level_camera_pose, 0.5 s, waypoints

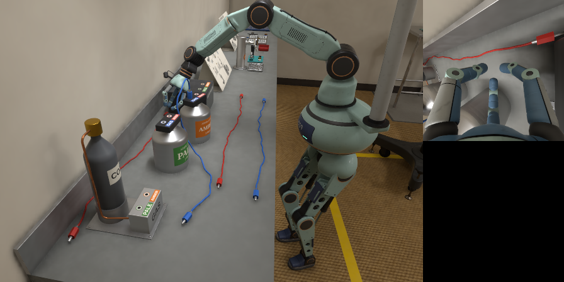R -194 589 1258, -47 82 -32, 69 57 45, 26, tips 0 -21 146, 18 11 147, -18 11 146. Base. Camera 1516, 0 53 85, 100 -1 0
R452647565453582468569557545026t500500500i500500500m500500500 B500500500

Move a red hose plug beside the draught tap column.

R444661565456584470570554547026m500499500
